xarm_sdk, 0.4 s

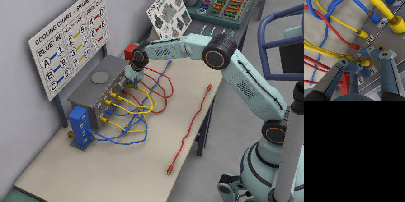R 666 -57 969, 36 0 -93, 93 1 36, 29, tips 0 29 101, 21 12 142, -14 5 140. Base. Camera 89 896 2014, 30 -63 -72, -91 -42 -1
arm.set_servo_cartesian([666.3, -56.7, 969.1, 158.7, 0.3, 90.2])
arm.set_gripper_position(174)
arm.move_thumb(0.0, 28.6, 101.4)
arm.move_index(21.5, 12.1, 142.5)
arm.move_middle(-13.6, 5.0, 139.8)
base.move(0.0, 0.0, 0.0)

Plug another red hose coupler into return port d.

arm.set_servo_cartesian([664.5, -57.6, 971.2, 158.7, 0.3, 90.2])
arm.set_gripper_position(142)
arm.move_thumb(0.0, 17.7, 114.1)
arm.move_index(14.4, 9.1, 136.3)
arm.move_middle(-14.6, 8.4, 136.3)
base.move(0.0, 0.1, 0.0)
